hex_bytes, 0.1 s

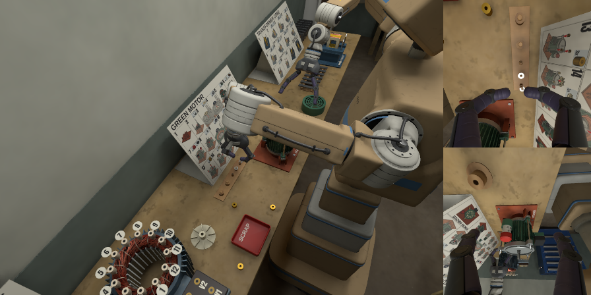R 255 681 844, -30 84 -45, 83 0 -56, 126, tips 0 -75 146, 0 74 147. L -7 777 607, 0 100 -1, -87 1 49, 20, tips 0 19 130, 0 -18 130. Base. Camera 862, -7 76 65, 100 9 0

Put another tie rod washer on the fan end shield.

80080080080080080001380080080080080080080382B890800800800D65800800800800800800800800800
